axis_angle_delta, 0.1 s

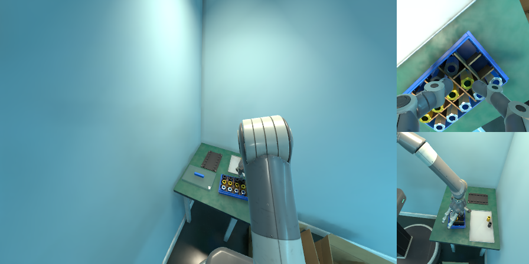R 553 58 888, -4 -5 -100, -67 -74 6, 29, tips 0 -27 176, 30 115 164, 0 25 178, -30 116 164. Base. Camera 21 184 1638, 75 25 -61, 32 -95 0

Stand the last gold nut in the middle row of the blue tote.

position: 4.8 0.5 1.1; rotation: -0.65 -0.69 -0.31 1.6; gripper: 2.9; thumb: 0.0 0.0 0.0; index: 0.0 0.8 -0.6; middle: 0.0 0.0 0.0; ring: 0.0 0.8 -0.6
